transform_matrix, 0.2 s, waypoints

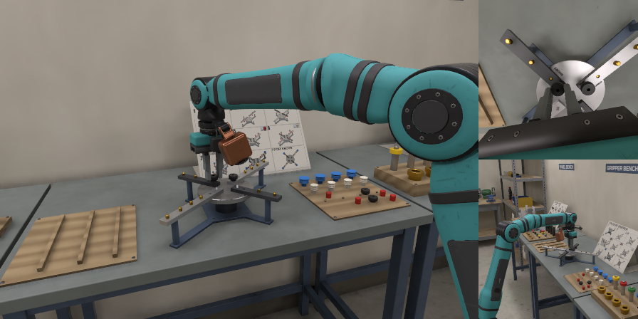R 794 243 98, 0 1 -100, 8 -100 -1, 23. Camera -25 487 412, 89 -35 -30, -37 -93 -2
matrix: 0.997 0.075 0.000 0.794 0.075 -0.997 0.005 0.243 0.001 -0.005 -1.000 0.098; gripper: 0.023

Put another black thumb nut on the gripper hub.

matrix: 0.920 -0.392 0.001 0.794 -0.392 -0.920 0.003 0.243 0.000 -0.004 -1.000 0.096; gripper: 0.000
